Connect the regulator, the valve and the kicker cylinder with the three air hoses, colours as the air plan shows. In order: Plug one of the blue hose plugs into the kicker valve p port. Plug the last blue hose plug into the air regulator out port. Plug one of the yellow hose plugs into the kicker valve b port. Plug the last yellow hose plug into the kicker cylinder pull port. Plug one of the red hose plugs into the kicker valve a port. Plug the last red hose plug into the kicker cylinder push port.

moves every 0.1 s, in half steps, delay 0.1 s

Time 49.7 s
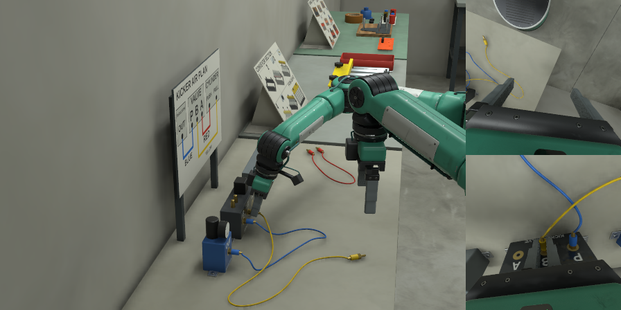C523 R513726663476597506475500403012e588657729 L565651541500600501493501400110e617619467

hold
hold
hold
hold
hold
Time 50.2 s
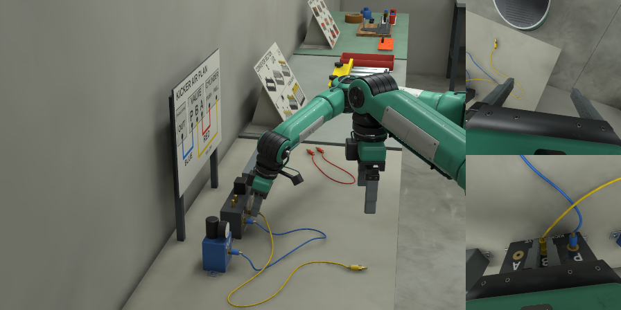C523 R513726663476597506475500403012e588657729 L565651541500600501493501400110e617619467

hold
hold
hold
hold
hold
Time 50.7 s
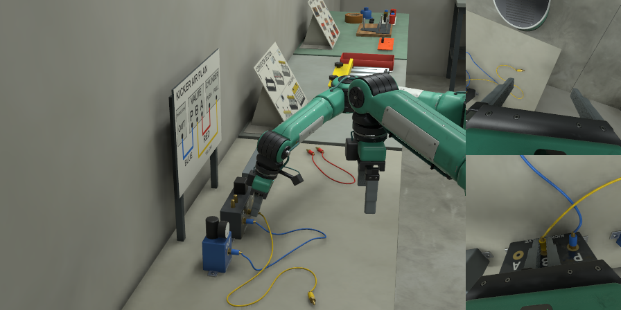C523 R513726663476597506475500403012e588657729 L565651541500600501493501400110e617619467

hold
hold
hold
hold
hold
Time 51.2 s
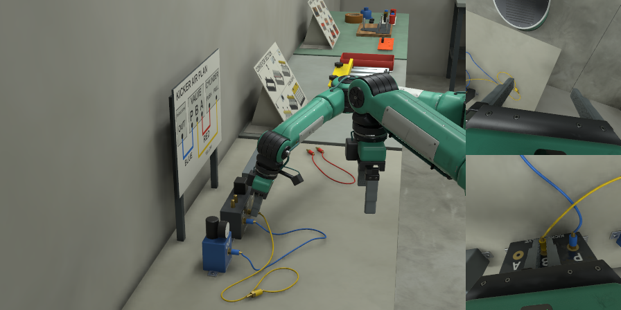C523 R513726663476597506475500403012e588657729 L565651541500600501493501400110e617619467

hold
hold
hold
hold
hold
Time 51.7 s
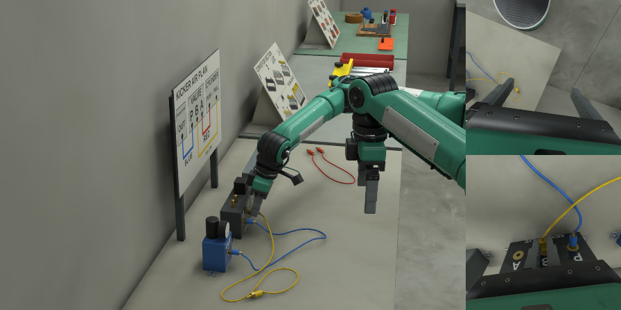C523 R513726663476597506475500403012e588657729 L565651541500600501493501400110e617619467

hold
hold
hold
hold
hold
